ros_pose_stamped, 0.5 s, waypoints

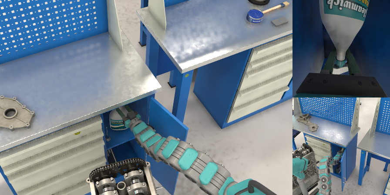R 817 186 626, 99 15 0, -15 99 0, 30. Camera -192 603 2029, 55 -31 -78, -46 -89 3
pose: {position: {x: 0.8165, y: 0.1861, z: 0.6260}, orientation: {x: -0.052, y: 0.706, z: 0.051, w: 0.704}}
gripper: {position: 0.0301}

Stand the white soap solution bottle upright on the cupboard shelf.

pose: {position: {x: 0.8157, y: 0.1876, z: 0.6174}, orientation: {x: -0.052, y: 0.705, z: 0.051, w: 0.705}}
gripper: {position: 0.0000}
